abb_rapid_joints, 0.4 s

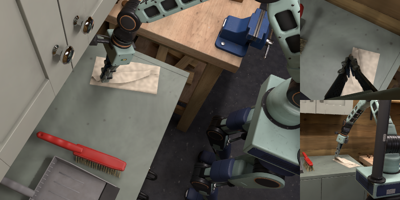R joints 5 38 14 96 6 34 -43, 604 111 64, 20 22 -96, 70 -71 -2, 3. Torso joints 405. Camera 348 583 981, 8 -44 -89, -92 -38 10
MoveAbsJ [4.5,37.7,13.6,96.5,5.5,34.0,-43.3], vmax, fine, tool0;
g_MoveTo 2.6;
Set_torso [405.0];

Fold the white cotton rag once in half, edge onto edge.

MoveAbsJ [15.3,40.3,19.5,93.6,13.8,36.3,-48.3], vmax, fine, tool0;
g_MoveTo 5.6;
